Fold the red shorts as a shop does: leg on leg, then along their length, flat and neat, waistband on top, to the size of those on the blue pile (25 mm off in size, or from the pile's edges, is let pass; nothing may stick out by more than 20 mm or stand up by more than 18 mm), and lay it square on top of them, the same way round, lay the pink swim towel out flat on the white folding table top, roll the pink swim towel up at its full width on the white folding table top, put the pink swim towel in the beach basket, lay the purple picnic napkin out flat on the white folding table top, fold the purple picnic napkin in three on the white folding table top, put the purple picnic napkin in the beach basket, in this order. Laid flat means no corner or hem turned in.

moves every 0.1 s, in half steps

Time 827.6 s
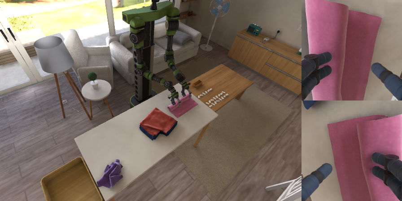C548 R588817526528588463447547571060t500461645i512538647m488538646e495772610 L619815558529588463556453432060t500539645i512462646m488462647e574772676

L477568536
L493574513
R504504502 L504566499
R498492507 L508544494
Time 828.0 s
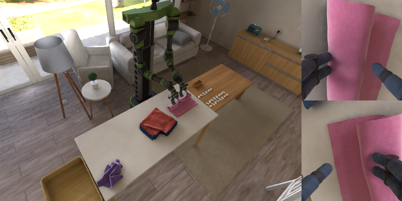C548 R588817526528588463447547571060t500461645i512538647m488538646e495772610 L616825562529588463556453432060t500539645i512462646m488462647e573773680

R491484517
R478490533
R467510549
R468544546
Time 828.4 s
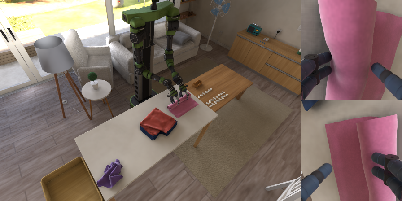C548 R585815530528588463447547571060t500461645i512538647m488538646e491773613 L617828562529588463556453432060t500539645i512462646m488462647e574773679

R479570535
R494576515
R504570502
R508548497m500501500
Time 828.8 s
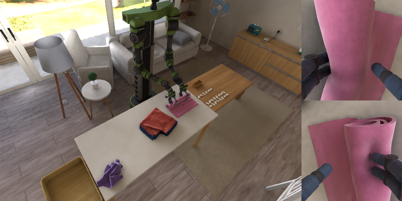C548 R582824534529588463447547571058t500461645i512536646m488536646e488773615 L617828562529588463556453432060t500539645i512462646m488462647e574773679

hold
Ri500504501m500504501
Rm500505502
Ri500506502m500506502
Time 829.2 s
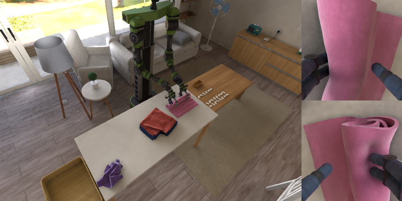C548 R582826534528589463447546571056t500461645i512534645m488534645e489773615 L617828562529588463556453432060t500539645i512462646m488462647e574773679

Ri500507502m500507503
Ri500508502m500508503
Ri500508502m500509503
R503516495i500509502m500509502 L506500495
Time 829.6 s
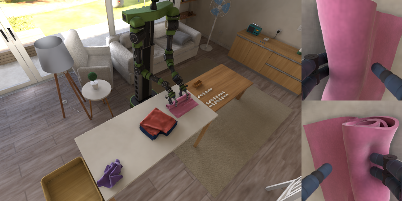C548 R582826534528589464446546571057t500461645i512535646m488535646e489773615 L617828562529588463556453432060t500539645i512462646m488462647e574773679

R503510495i500509502m500509502 L510494490
R505504493i500509502m500510502 L511488489
R507500492i500509501 L511484489
R508496491 L510484490
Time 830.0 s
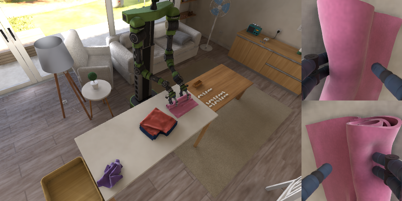C548 R583824533528589464447546571061t500461645i512540647m488540648e489773614 L618826561529588463556453432060t500539645i512462646m488462647e574773678

R510494490m500507500 L509484493
R511490489m500505500 L513484490
R513488484i500502500m500502499 L514482486
R516486482i500499500 L516482485
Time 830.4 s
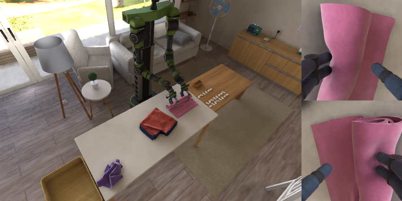C548 R584822531528589463447546571066t500461645i512545647m488544647e491773614 L619822559529588463556453432060t500539645i512462646m488462647e574772676

R518484481i500498500m500498500 L518482484
R518486481i500496500m500497500 L516484482
R519486482i500496500m500496500 L519486480
R521488481i500495500m500496500 L519488480
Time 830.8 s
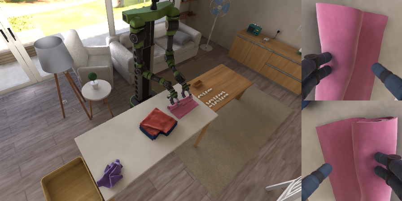C548 R586819528528588463447547571063t500461645i512541647m488541647e493773612 L621819556529588463556453432060t500539645i512462646m488462647e575772674

R521490481i500496499m500496499 L519490480
R521494481 L521492478
R521498478 L521496478
R523502477 L521500478
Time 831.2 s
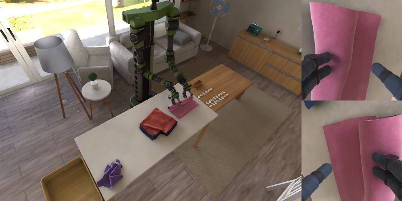C548 R589817525528588463447547571060t500461645i512538646m488538646e496772609 L624818552529588463556453432060t500539645i512462646m488462647e577771670

R523504477 L521502478
R524504479 L523502477
R522504480 L523504477
R522504480 L523502477
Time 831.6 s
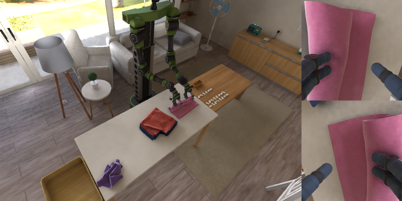C548 R592817521528588463447547571060t500461645i512538646m488538646e500771607 L627817549529588463556453432060t500539645i512462646m488462647e578771666

R521504478 L521502478
L516504485
R511504491 L510502490
hold
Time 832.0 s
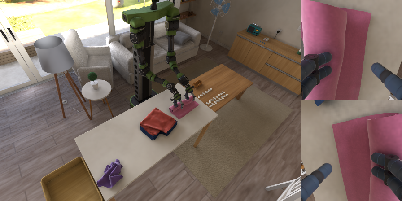C548 R594817518528588463447547571060t500461645i512538646m488538646e503771604 L629817546529588463556453432060t500539645i512462646m488462647e579770663

hold
L503504500
hold
R501498504
R497486510
R481486528
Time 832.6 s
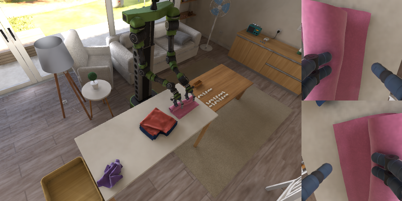C548 R594816519528588463447547571060t500461645i512538646m488538646e502771605 L629817546529588463556453432060t500539645i512462646m488462647e579770662

R459498555
R451528567
R459560558
R480578533
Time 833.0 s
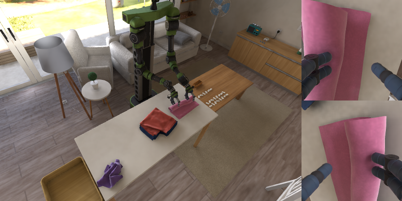C548 R586819528529588463447547571060t500461645i512538646m488538646e494772611 L629817546529588463556453432060t500539645i512462646m488462647e579770662

R497578510
R506562498 L501498502
Rm500500501 L495484509
R506520498i500501501 L485484522
